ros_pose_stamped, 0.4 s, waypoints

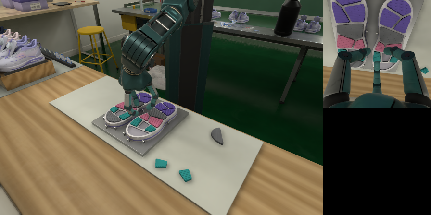R 389 -319 911, -9 7 -99, 94 33 -6, 38, tips 0 -27 153, 24 14 153, -24 14 153. Base. Camera 934 -347 1300, -79 15 -59, 19 98 -1
pose: {position: {x: 0.3893, y: -0.3195, z: 0.9108}, orientation: {x: -0.579, y: -0.813, z: -0.004, w: 0.057}}
gripper: {position: 0.0376}
thumb: {thumb_x: 0.0000, thumb_y: -0.0267, thumb_z: 0.1525}
index: {index_x: 0.0237, index_y: 0.0137, index_z: 0.1528}
middle: {middle_x: -0.0236, middle_y: 0.0136, middle_z: 0.1526}
base: {forward: 0.0000, left: 0.0000, turn_left: 0.000}

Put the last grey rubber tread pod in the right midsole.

pose: {position: {x: 0.3942, y: -0.3097, z: 0.9077}, orientation: {x: -0.550, y: -0.834, z: -0.007, w: 0.051}}
gripper: {position: 0.0426}
thumb: {thumb_x: 0.0000, thumb_y: -0.0307, thumb_z: 0.1525}
index: {index_x: 0.0267, index_y: 0.0157, index_z: 0.1528}
middle: {middle_x: -0.0265, middle_y: 0.0156, middle_z: 0.1528}
